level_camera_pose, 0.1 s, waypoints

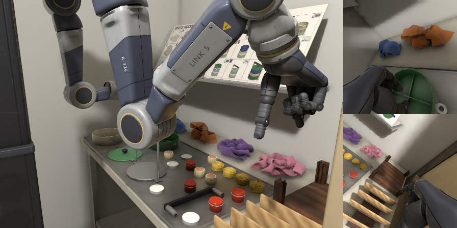R 192 124 424, 0 100 0, 83 0 55, 72, tips 15 -12 123, 15 106 124, 6 43 74, -10 40 66, -21 39 60. L -32 371 1149, 0 100 -1, -23 -1 -97, 13, tips 15 -25 124, 16 -63 124, 6 -44 74, -10 -40 66, -21 -39 59. Base. Camera 1240, 0 23 97, 100 0 0
R548531356500600500583500555072t500500500i500500500m500500500r500500500l500500500 L492593537500600499477499403013t500500500i500500500m500500500r500500500l500500500 B500500500

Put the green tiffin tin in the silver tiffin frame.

R548531356500600500583500555071i501500500m500500501r500501500 L491595539500600500480500402000t501486497i502511497m500500497r500500498l500500498
